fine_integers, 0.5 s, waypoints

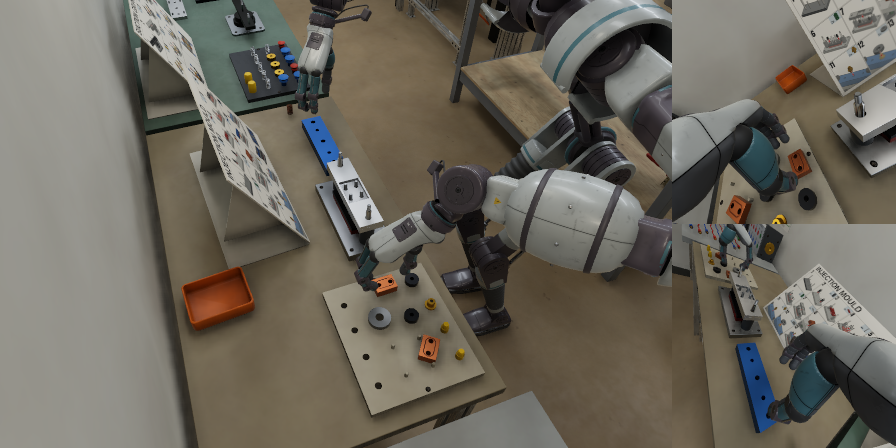R 611 -123 140, 1 -1 -100, 58 82 0, 71, tips 21 12 153, 34 103 155, 9 104 155. L 553 411 79, 0 0 -100, -98 -18 0, 54, tips 21 -21 153, 34 -95 154, 9 -95 154. Base. Camera 756 941 885, -12 -64 -76, -98 18 0
61132,-12285,14030,9521,29827,-51,7086,2140,1228,15334,3390,10324,15469,921,10385,15493,55273,41116,7884,-24061,20147,28,5380,2137,-2121,15300,3352,-9541,15425,903,-9541,15424,0,0,0

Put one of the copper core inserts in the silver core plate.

61172,-12309,14040,9522,29829,-53,7128,2152,1204,15333,3388,10345,15470,918,10407,15497,55643,40032,4557,-24061,20143,36,4753,2136,-2622,15300,3352,-9043,15425,903,-9042,15424,3,6,2
